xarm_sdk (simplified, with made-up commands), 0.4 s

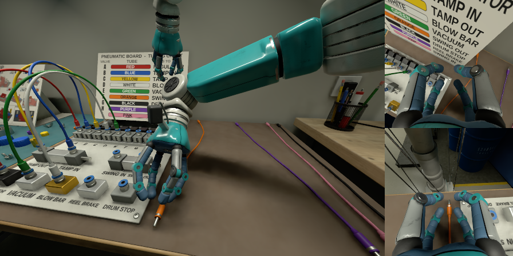R 320 59 56, -75 15 -64, 58 61 -54, 32, tips 0 -23 123, 22 0 123, 0 23 123, -23 0 123. L 635 83 229, 44 16 -89, 83 -45 33, 32, tips 0 22 123, 23 0 123, 0 -23 123, -23 0 123. Base. Head 0 25. Camera 169 0 250, 91 0 -42, 0 -100 0
right.set_servo_cartesian([320.0, 58.8, 55.6, -140.0, -32.8, 111.6])
right.set_gripper_position(216)
right.move_thumb(0.0, -22.7, 123.2)
right.move_index(22.4, 0.0, 123.2)
right.move_middle(0.0, 22.8, 123.5)
right.move_ring(-22.7, 0.0, 123.2)
left.set_servo_cartesian([634.7, 83.4, 229.1, 159.8, -19.2, 68.2])
left.set_gripper_position(214)
left.move_thumb(0.0, 22.2, 123.3)
left.move_index(22.6, 0.0, 123.1)
left.move_middle(0.0, -23.0, 123.3)
left.move_ring(-22.6, 0.0, 122.9)
base.move(0.0, 0.0, 0.0)
head.move(-0.1, 25.1)

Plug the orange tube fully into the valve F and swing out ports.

right.set_servo_cartesian([320.6, 60.0, 30.1, -139.9, -32.9, 112.5])
right.move_thumb(0.0, -22.8, 123.1)
right.move_index(23.0, 0.0, 122.7)
right.move_middle(0.0, 22.8, 123.6)
right.move_ring(-23.2, 0.0, 123.4)
left.set_servo_cartesian([634.8, 83.5, 228.3, 159.8, -19.1, 68.2])
left.set_gripper_position(210)
left.move_thumb(0.0, 22.3, 123.6)
left.move_index(22.3, 0.0, 123.1)
left.move_middle(0.0, -22.8, 123.4)
left.move_ring(-23.0, 0.0, 123.1)
